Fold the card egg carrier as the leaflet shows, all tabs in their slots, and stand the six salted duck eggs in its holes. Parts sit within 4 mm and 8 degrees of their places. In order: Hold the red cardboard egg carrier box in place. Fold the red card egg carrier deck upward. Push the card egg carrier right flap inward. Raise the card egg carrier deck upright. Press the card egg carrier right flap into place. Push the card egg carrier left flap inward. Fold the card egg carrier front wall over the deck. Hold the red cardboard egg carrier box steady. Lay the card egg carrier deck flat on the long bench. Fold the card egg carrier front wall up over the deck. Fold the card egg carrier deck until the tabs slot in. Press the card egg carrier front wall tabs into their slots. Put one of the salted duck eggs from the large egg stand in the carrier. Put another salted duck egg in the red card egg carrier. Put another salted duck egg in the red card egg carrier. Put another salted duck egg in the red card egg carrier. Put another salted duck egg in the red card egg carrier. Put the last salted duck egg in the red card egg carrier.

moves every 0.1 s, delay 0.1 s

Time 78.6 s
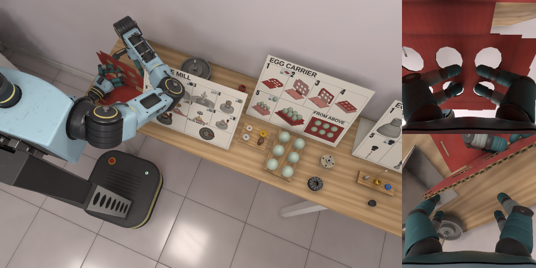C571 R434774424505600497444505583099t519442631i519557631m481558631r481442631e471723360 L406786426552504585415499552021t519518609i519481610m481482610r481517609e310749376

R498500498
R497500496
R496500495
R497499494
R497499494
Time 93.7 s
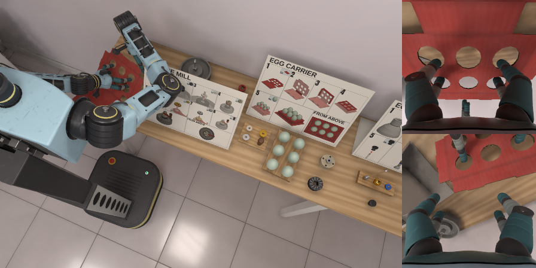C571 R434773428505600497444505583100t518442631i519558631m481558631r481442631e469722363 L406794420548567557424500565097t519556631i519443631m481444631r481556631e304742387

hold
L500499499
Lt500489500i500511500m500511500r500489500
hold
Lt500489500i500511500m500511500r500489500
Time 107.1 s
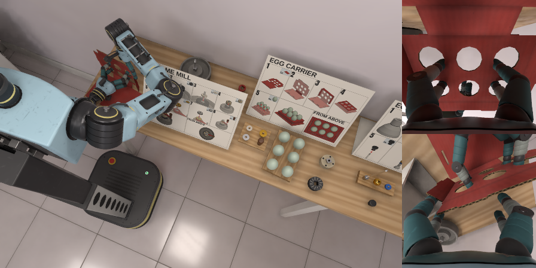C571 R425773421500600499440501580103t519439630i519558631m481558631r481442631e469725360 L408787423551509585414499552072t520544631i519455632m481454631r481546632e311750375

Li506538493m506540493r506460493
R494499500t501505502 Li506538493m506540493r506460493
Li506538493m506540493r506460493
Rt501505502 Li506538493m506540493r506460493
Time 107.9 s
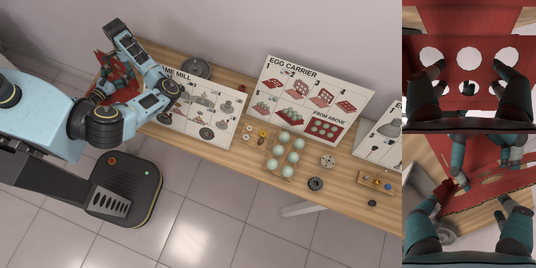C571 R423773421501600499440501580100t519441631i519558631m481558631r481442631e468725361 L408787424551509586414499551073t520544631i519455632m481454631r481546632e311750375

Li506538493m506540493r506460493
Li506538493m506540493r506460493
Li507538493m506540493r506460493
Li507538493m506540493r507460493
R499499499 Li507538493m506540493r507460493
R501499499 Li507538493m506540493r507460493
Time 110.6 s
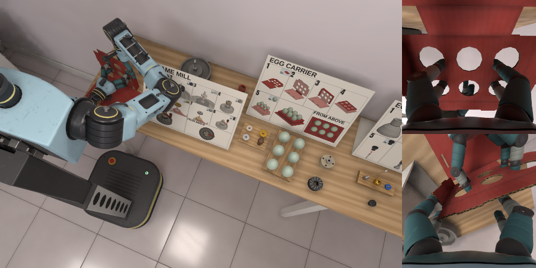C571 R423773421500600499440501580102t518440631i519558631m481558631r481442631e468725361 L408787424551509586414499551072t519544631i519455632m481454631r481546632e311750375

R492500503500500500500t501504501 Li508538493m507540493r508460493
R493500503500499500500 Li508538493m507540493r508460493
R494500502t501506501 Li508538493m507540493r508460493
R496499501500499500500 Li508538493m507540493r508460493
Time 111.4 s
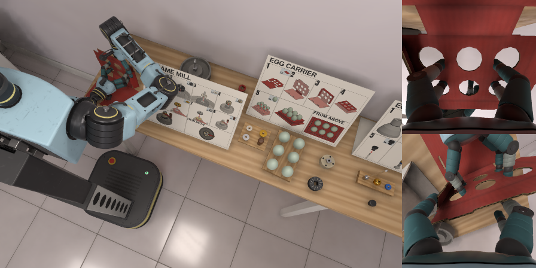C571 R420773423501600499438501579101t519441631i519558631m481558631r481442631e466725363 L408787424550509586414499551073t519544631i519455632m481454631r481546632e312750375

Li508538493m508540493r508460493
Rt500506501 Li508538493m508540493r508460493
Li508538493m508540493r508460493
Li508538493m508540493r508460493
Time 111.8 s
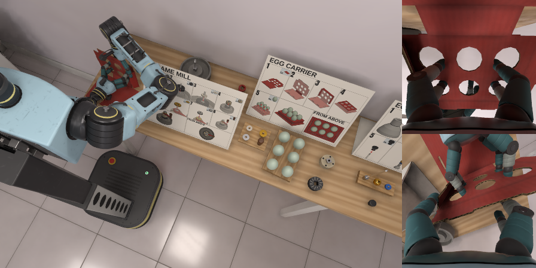C571 R420773423501600499438501579100t520442631i519558631m481558631r481442631e466725363 L408787424550509586414499551073t519544631i519455632m481454631r481546632e312750375

Rt499505501 Li508538493m508540493r508460493
R499500499t499504501 Li508538493m508540493r508460493
R501500498500501500500 Li508538493m508540493r508460493
R506500495500503500500 Li508538493m508540493r508460493
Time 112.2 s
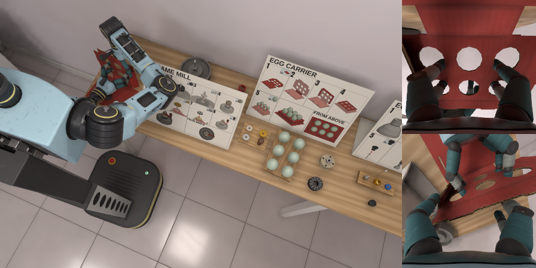C571 R420773423501600499438501579099t518443631i519558631m481558631r481442631e466725363 L408787424550509586414499551073t519544631i519455632m481454631r481546632e312750375

R510500494 Li508538493m508540493r508460493
R511500494t500503501 Li508538493m508540493r508460493
R512500496 Li508538493m508540493r508460493
R511500497t500501500 Li508538493m508540493r508460493
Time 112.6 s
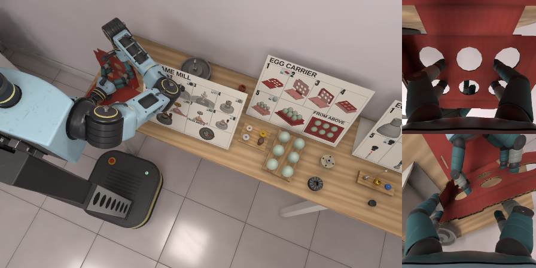C571 R423773421500600499440501580097t518445632i519558631m481558631r481442631e468726361 L408787424550509586414499550073t519544631i519455632m481454631r481546632e312750375

R509500498 Li509538493m508540493r508460493
Rt500499500 Li509538493m508540493r508460493
Li509538493m508540493r509460493
Rt500498500 Li509538493m508540493r509460493
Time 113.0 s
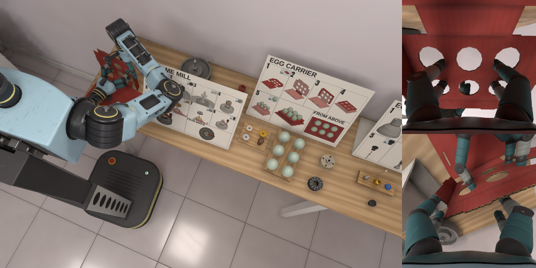C571 R426773421500600499440501580098t518444632i519558631m481558631r481442631e470725359 L408787424550509586414499550073t519544631i519455632m481454631r481546632e312750375

Li509538493m508540493r509460493
Rt500499499 Li509538493m508540493r509460493
Li509538493m508540493r509460493
Li509538493m508540493r509460493
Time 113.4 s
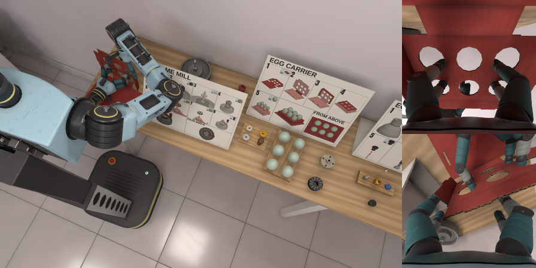C571 R426773421501600498440502580099t518443631i519558631m481558631r481442631e470725360 L408787424550509586414499550073t519544631i519455632m481454631r481546632e312750375

Li509538493m508540493r509460493
Li509538493m508540493r509460493
R498499499 Li509538493m508540493r509460493
R494499500 Li509538493m508540493r509460493
R490499501 Li509538493m508540493r509460493
R488499502 Li509538493m509540493r509460493
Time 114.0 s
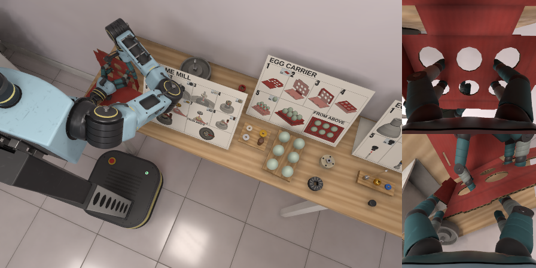C571 R425773421501600499440501580100t518442631i519558631m481558631r481442631e469725360 L408787424550509586414499550072t519544631i519455632m481454631r481546632e312750375

R488499502 Li509538493m509540493r509460493
R488499503500499500500t501501501 Li509538493m509540493r509460493
R489499504500497500500 Li509538493m509540493r509460493
R490499505500495501500 Li509538493m509540493r509460493
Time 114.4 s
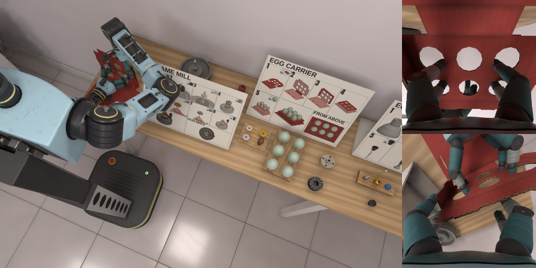C571 R421773422501600498439502580102t518439630i519558631m481558631r481442631e466725362 L408787424550509586414499550073t519544631i519455632m481454631r481546632e312750375

R491500505500495501500t501504501 Li509538493m509540493r509460493
R492501505501496500500t500505502 Li509538493m509540493r509460493
R493501504501496500500t500506502 Li509538493m509540493r509460493
R494500504501496500500t500507502 Li509538493m509540493r509460493
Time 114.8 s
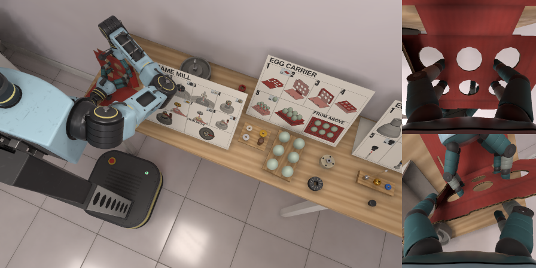C571 R418773424500600498435502576103t519438630i519558631m481558631r481442631e464725364 L409787424550509586414499550073t519544631i519455632m481454631r481546632e312750375

R496499504500497500500 Li509538493m509540493r509460493
Rt500507501 Li509538493m509540493r509460493
Li509538493m509541493r509460493
Rt499506501 Li509538493m509541493r509460493
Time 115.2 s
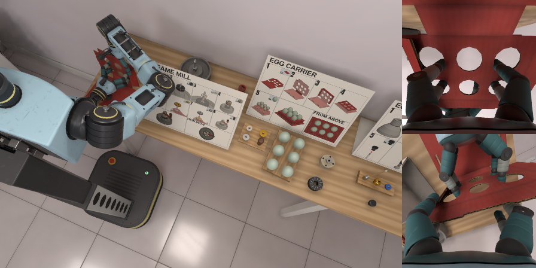C571 R417773425501600498432502573100t519442631i519558631m481558631r481442631e463724365 L408787424550509586414499550073t519544631i519455632m481454631r481546632e312750375

Li509538493m509541493r509460493
Li509538493m509541493r509460493
Li509538493m509541493r509460493
Li509538493m509541493r509460493
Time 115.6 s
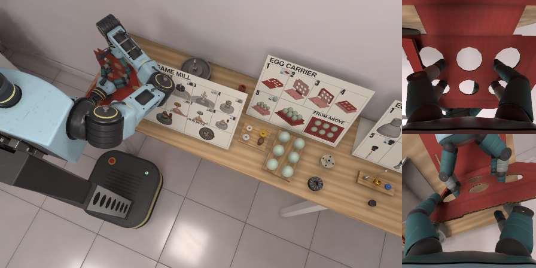C571 R417773425501600499432502573099t519443631i519558631m481558631r481442631e463724365 L408787424550509586413499550073t519544631i519455632m481454631r481546632e312750375

Rt500503501 Li509538493m509541493r509460493
Li509538493m509541493r509460493
R501499497500501500500 Li509538493m509541493r509460493
R503499493500503500500 Li509538493m509541493r509460493
R507500491500506500500t499503500 Li509538493m509541493r509460493
R510500490500507500500t499502500 Li509538493m509541493r509460493
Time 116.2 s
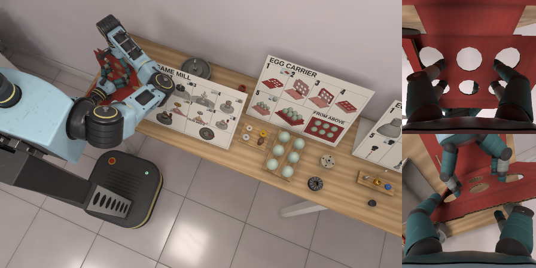C571 R417773424501600498433502574098t519444632i519558631m481558631r481442631e463725365 L408787424550509586413499550073t519544631i519455632m481454631r481546632e312750375

R513500492500507500500t499501500 Li509538493m509541493r509460493
R513500493500506500500 Li509538493m509541493r509460493
R514500494t500499500 Li509538493m509541493r509460493
R513500495 Li509538493m509541493r509460493
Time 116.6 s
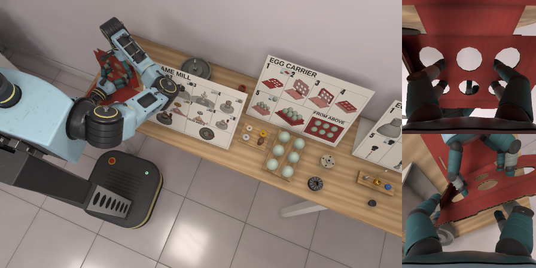C571 R422773421500600499440501580097t518444632i519558631m481558631r481442631e467726361 L408787424550509586413499550072t519544631i519455632m481454631r481546632e312750375

R511500496t500499500 Li509538493m509541493r509460493
Rt501498499 Li509538493m509541493r509460493
Li509538493m509541493r509460493
Li509538493m509541493r509460493
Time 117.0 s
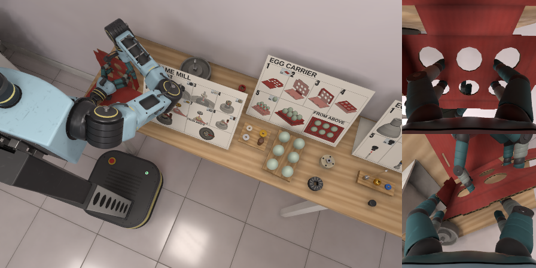C571 R425773421500600499441501580099t518443631i519558631m481558631r481442631e469726360 L408787424550509586414499550073t519544631i519455632m481454631r481546632e312750375

Li509538493m509541493r509460493
Li509538493m509541493r509460493
Li509538493m509541493r509460493
Li509538493m509541493r509460493
Li509538493m509541493r509460493
Li509538493m509541493r509460493
R498499500 Li509538493m509541493r509460493
R494499500 Li509538493m509541493r509460493
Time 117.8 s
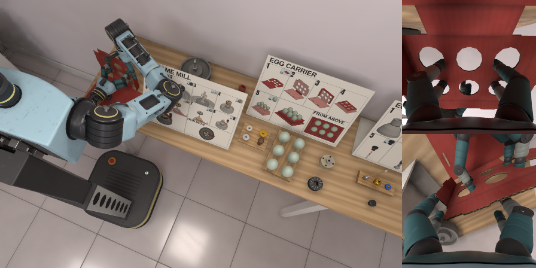C571 R425773421501600498441502580100t519442631i519558631m481558631r481442631e469726360 L408787424550509586414499550073t519544631i519455632m481454631r481546632e312750375

R490499501 Li509538493m509541493r509460493
R487499502500499500500t500500501 Li509538493m509541493r509460493
R486499504500497500500 Li509538493m509541493r509460493
R486499505500495500500t500502501 Li509538493m509541493r509460493
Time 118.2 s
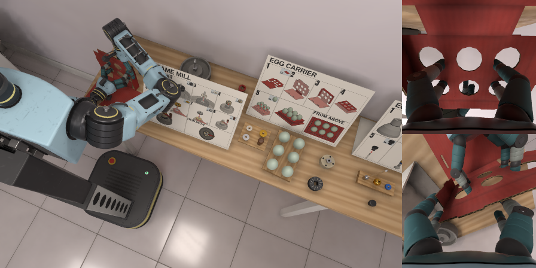C571 R422773421501600498440502580102t519440631i519558631m481558631r481442631e466726362 L408787424550509586414499550072t519544631i519455632m481454631r481546632e312750375

R488500506501494500500 Li509538493m509541493r509460493
R489500507501493500500 Li509538493m509541493r509460493
R491500507501494500500t500504501 Li509538493m509541493r509460493
R493499507502494500500 Li509538493m509541493r509460493
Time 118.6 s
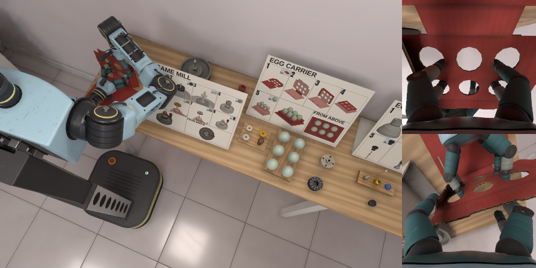C571 R418773424501600499434502575102t519440631i519558631m481558631r481442631e463725364 L409787424550509586414499550073t519544631i519455632m481454631r481546632e312750375

R496499506502495499500t499505501 Li509538493m509541493r509460493
R497498505503495499500 Li509538493m509541493r509460493
R497498503502496499500t499506501 Li509538493m509541493r509460493
R498499502 Li509538493m509541493r509460493
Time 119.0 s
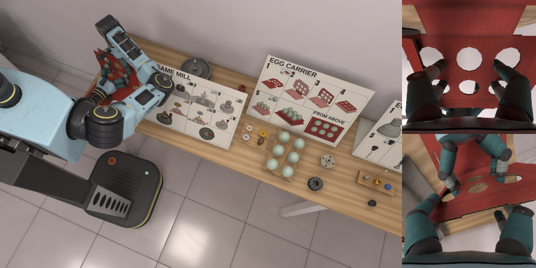C571 R416773426502600501430501571102t518440631i519558631m481558631r481442631e462724365 L408787424550509586413499550073t519544631i519455632m481454631r481546632e312750375

Rt500505501 Li509538493m509541493r509460493
Li509538493m509541493r509460493
Li509538493m509541493r509460493
Li509538493m509541493r509460493
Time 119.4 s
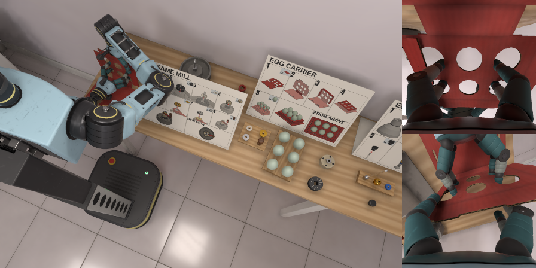C571 R416773427502600501428500570100t519442631i519558631m481558631r481442631e462724366 L408787424550509586413499550073t519544631i519455632m481454632r481546632e312750375

Li509538493m509541493r509460493
Li509538493m509541493r509460493
Li509538493m509541493r509460493
Li509538493m509541493r509460493
Li509538493m509541493r509460493
Li509538493m509541493r509460493
Li509538493m509541493r509460493
R501500500 Li509538493m509541493r509460493
R501500501500499500500 Li509538493m509541492r509460492
Li509538493m509541492r509460492
R501500498500501500500 Li509538493m509541493r509460493
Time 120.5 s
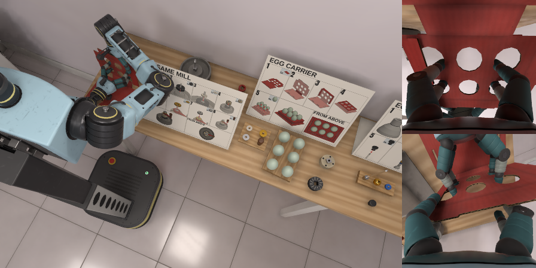C571 R416773427502600501428501569099t519442631i519558631m481558631r481442631e462724366 L408787424550509586413499550073t519544631i519455632m481454632r481546632e312750375

R502499494500504501500 Li509538493m509541493r509460493
R504499491499507501500t499503501 Li509538493m509541493r509460493
R507500489498508501500 Li509538493m509541493r509460493
R509500489498508501500 Li509538493m509541493r509460493
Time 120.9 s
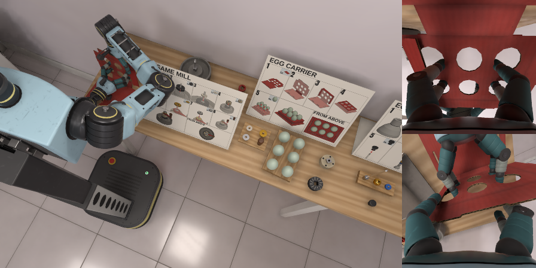C571 R417773425501600500432500573098t518444632i519558631m481558631r481442631e463725364 L408787424550509586413499550072t519544631i519455632m481454632r481546632e312750375

R511500490499508501500t499500500 Li509538493m509541493r509460493
R511499492499507500500t500499500 Li510538493m509541493r509460493
R512500493500506500500e510498494 Li510538493m509541493r509460493
R512500495t500499500 Li510538493m509541493r509460493
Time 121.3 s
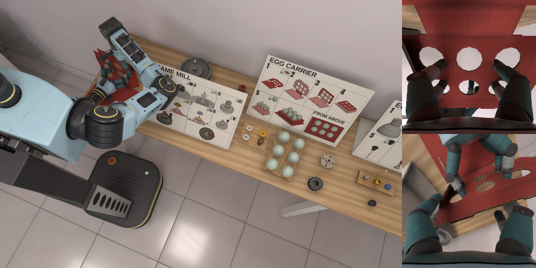C571 R420773422500600499439501579098t518444632i519558631m481558631r481442631e467726362 L408787424550509586413499550072t519544631i519455632m481454632r481546632e312750375

R512500496500502500500t500499500 Li510538493m509541493r509460493
R510499497 Li510538493m509541493r509460493
Li510538493m509541493r509460493
Rt501499499 Li510538493m509541493r509460493
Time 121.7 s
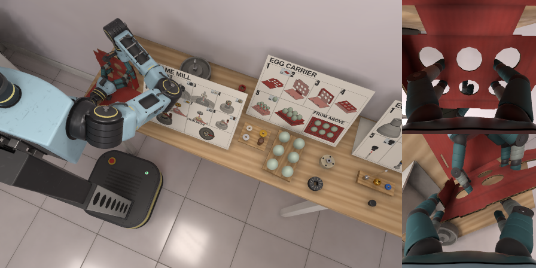C571 R424773421500600499441501581099t518443632i519558631m481558631r481442631e469725360 L408787424550509586413499550072t519544631i519455632m481454632r481546632e312750375

Li510538493m509541493r509460493
Li510538493m509541493r509460493
Li510538493m509541493r509460493
Li510538493m509541493r509460493
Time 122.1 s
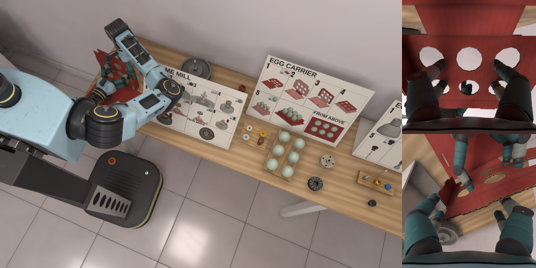C571 R425773421500600499441501581100t519442631i519558631m481558631r481442631e469725360 L408787424550509586414499550072t519544631i519455632m481454632r481546632e312750375

Li510538493m509541493r510460493
R503500504500499500500 Li510538493m509541493r510460493
R509500515500497500500 Li510538493m509541493r510460493
R510500522500494500500 Li510538493m509541493r510460493
R505500522500490500500 Li510538493m509541493r510460493
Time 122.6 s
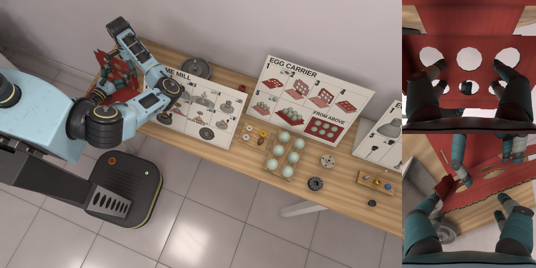C571 R426773424500600499439501579100t519442631i519558631m481558631r481442631e469724361 L408787424550509586414499550073t519544631i519455632m481454632r481546632e312750375

R494500517500486500500 Li510538493m509541492r510460492
R483500512501483500500 Li510538493m509541492r510460492
R475500509501482500500 Li510538493m509541493r510460493
R470500507501481500500 Li510538493m509540493r510460493
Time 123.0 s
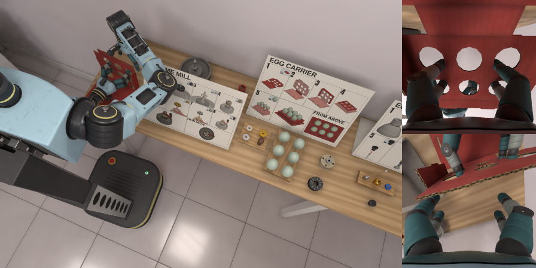C571 R424773430500600498426501568100t519442631i519558631m481558631r481442631e465722366 L409787424550509586414499550072t519544631i519455632m481454632r481546632e312750375

R470500509501482500500 Li510538493m509541493r510460493
R471500511500482500500 Li510538493m509541493r510460493
R473500513500482500500 Li510538493m509541493r510460493
R476499515500481501500 Li510538493m509541492r510460492
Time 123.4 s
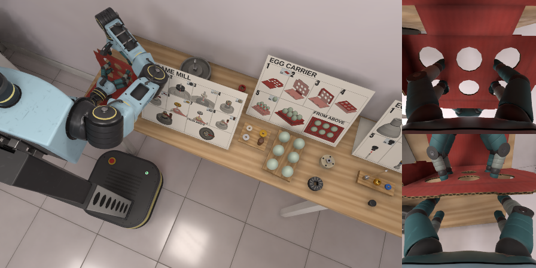C571 R412774435501600498412502547100t519442631i519558631m481558631r481442631e455719372 L408787424550509586414499550072t519544631i519455632m481454632r481546632e312750375

R477499515501481501500 Li510538493m509541492r510460492
R478498515501481501500 Li510538493m509541493r510460493
R477498515501481500500 Li510538493m509540493r510460493
R478498515501482500500 Li510538493m509541493r510460493
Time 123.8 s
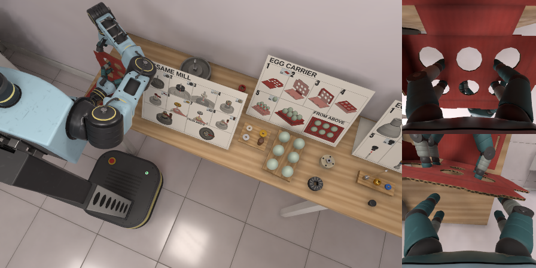C571 R404773441500600498403501525100t519442631i519558631m481558631r481442631e445715377 L408787424550509586414499550072t519544631i519455632m481454632r481546632e312750375

R482499512501485500500 Li510538493m509541493r510460493
R490499507 Li510538493m509541493r510460493
Li510538493m509541493r510460493
Li510538493m509541493r510460493
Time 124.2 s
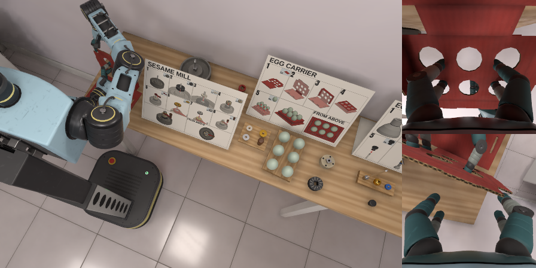C571 R399773444501600499401501512100t519442631i519558631m481558631r481442631e438712379 L408787424550509586414499550072t519544631i519455632m481454632r481546632e312750375

Li510538493m509541493r510460493
Li510538493m509541492r510460492
Li510538493m509541492r510460492
Li510538493m509541493r510460493
R500499498 Li510538493m509540493r510460493
R500500496 Li510538493m509540493r510460493
R498500494500499500500 Li510538493m509541493r510460493
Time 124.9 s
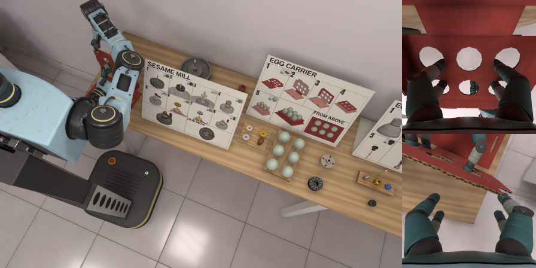C571 R399773444501600499401501512100t519442631i519558631m481558631r481442631e439713379 L408787424550509586414499550072t519544631i519455632m481454632r481546632e312750375

R496500492500498500500 Li510538493m509541493r510460493
R495499491500497500500 Li510538493m509541493r510460493
R496499490500497500500 Li510538493m509540493r510460493
R498499490500497500500 Li510538493m509540493r510460493
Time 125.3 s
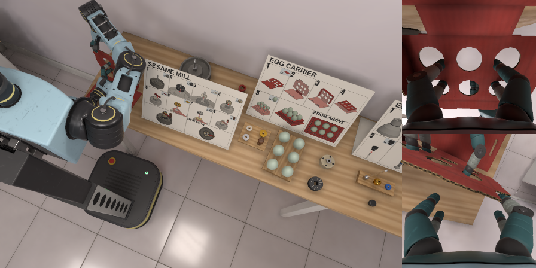C571 R398773442501600499400501510100t519442631i519558631m481558631r481442631e440714378 L408787423550509586414499550072t519544631i519455632m481454632r481546632e312750375

R499499489500497500500 Li510538493m509540493r510460493
R500499489 Li510538493m509541493r510460493
R501499490 Li510538493m509541492r510460493
R502499491 Li510538493m509541492r510461493
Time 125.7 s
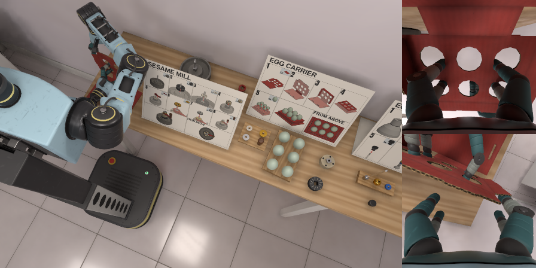C571 R397773439501600500400501508102t519442631i519559631m481558631r481442631e443716377 L408787423549509587413499550072t519544631i519455632m481454632r481545631e312750374

R502500492 Li510538493m509541492r510461493
R503499492i500497501 Li510538493m509541492r510461493
R505499491i500496501 Li510538493m509541492r510461493
R507499491i500495501 Li510538493m509541492r510461493
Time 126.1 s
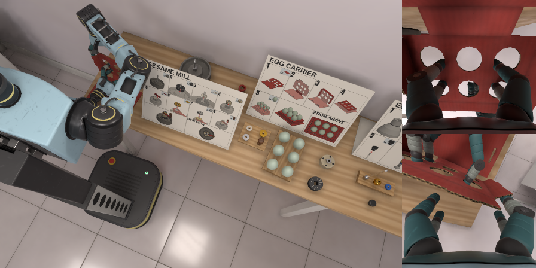C571 R398773437501600500400501508103t519442631i519561630m481558631r481442631e444716376 L408787423549509587413499549072t519544631i519455632m481454631r481545631e312750374

R508499492 Li510538493m509541492r510461493
R509499492i500493502 Li510538493m509541492r510461493
R510500492499500500500i500492502 Li510538493m509541492r510461493
R512500492499501500500i500490502 Li510538493m509541493r510461493
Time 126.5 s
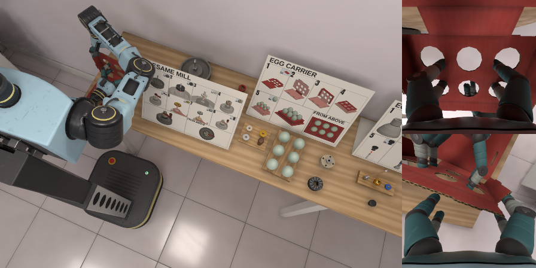C571 R400773435501600500400501508105t519442631i519563630m481558631r481442631e448718375 L409787423549509587413498550072t519544631i519455632m481454631r481545631e312750374

R513500492500503500500 Li510538493m509541493r510461493
R514500492500504500500i500488503 Li510538493m509541493r510461493
R514500493500506500500i500486503 Li510538493m509541492r510461493
R513500495501507500500i500485503 Li510538493m509541492r510461493
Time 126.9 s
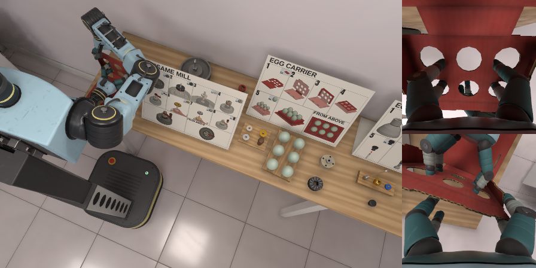C571 R403773433501600499401501512106t519442631i519564629m481558631r481442631e451719373 L409787424550509586413499550073t519544631i519455632m481453632r481545631e313750375

R511500498501507499500i500485503 Li510538493m510541492r510461493
R509500499501505499500i500486503 Li510539493m510541492r510461493
Ri500488503 Li510538493m510541492r510461493
Li510538493m510541492r510461493
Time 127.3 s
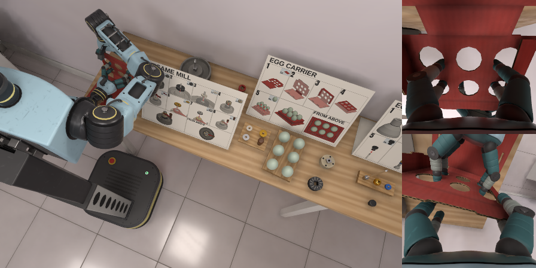C571 R407773432501600500402501520098t519442631i519556631m481558631r481442631e455720372 L409787424550509586414499550073t519544631i519455632m481453632r481545631e312750375

Ri500492502 Li510538493m510541492r510461493
Ri500493502 Li510539493m510541492r510461493
Li510539493m510541492r510461493
Ri500494501 Li510538493m510541492r510461493
Ri500494501 Li510538493m510541492r510461493
Ri500495501 Li510538493m510541492r510461493
Li510539493m510541492r510461493
R499500499500500500500i500496500 Li510539493m510541492r510461493
R495499499500498500500e498496503 Li510538493m510541492r510461493
R491499499500496500500i500497500 Li510538493m510541492r510461493
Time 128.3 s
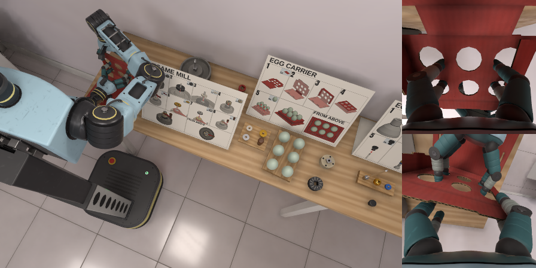C571 R407773431501600500402501519097t519442631i519555632m481558631r481442631e455720372 L409787424550509586414499551073t519544631i519455632m481453632r481545631e312750375

R490499501499495500500i500499500 Li510538493m510541492r510461493
R489500503499494500500i500501500 Li510538493m510541492r510461493
R489500506499493500500i500502500 Li510538493m510541492r510461493
R490500507500493500500i500502500 Li510538493m510541492r510461493
